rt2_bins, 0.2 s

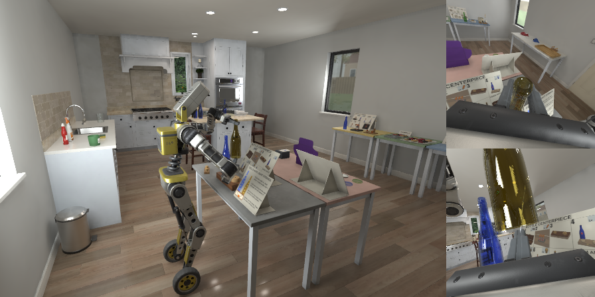R 428 -79 229, 67 61 43, 68 -73 0, 0. L 434 -87 508, 72 -60 -35, -64 -77 -1, 28. Base. Camera -366 -1578 777, 40 88 -26, 91 -42 0

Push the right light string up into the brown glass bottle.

0 128 128 124 128 128 128 255 128 128 127 128 128 128 252 128 128 128
